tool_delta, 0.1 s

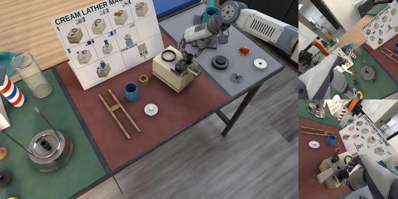R 162 648 628, 0 100 0, -97 0 25, 26, tips 15 26 125, 24 67 126, 7 68 125, -10 40 66, -22 39 60. L -310 385 202, 0 100 0, 54 0 -84, 96, tips 15 12 123, 21 -106 124, 4 -106 125, -13 -107 122, -28 -104 102. Camera 794, 0 84 54, 100 0 0

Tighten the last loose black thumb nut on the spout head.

R500500501500500482500t500500500i500500500m500499500r500500499l500500500 L500500500500500500500
